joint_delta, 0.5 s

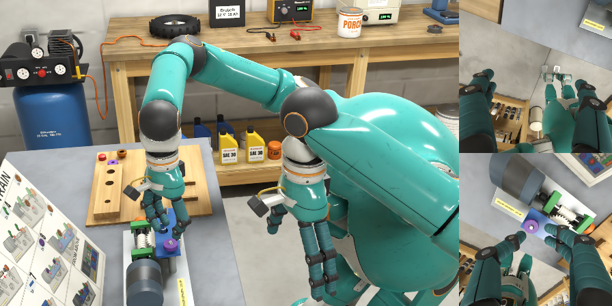R joints 142 43 -95 83 119 -86 135, 515 -7 120, 0 0 -100, 37 -93 0, 29, tips 0 -24 146, 12 22 147, -12 22 147. L joints 137 89 -69 111 -56 111 -30, 394 267 228, 0 0 -100, 0 -100 0, 126, tips 0 75 145, 12 -74 147, -12 -74 147. Torso joints 383. Base. Camera 716 741 742, -35 -78 -51, -91 41 -1

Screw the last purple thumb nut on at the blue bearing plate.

R496676492590487469321510t500495500i500505500m500505500 L502500501499501502501500 T499
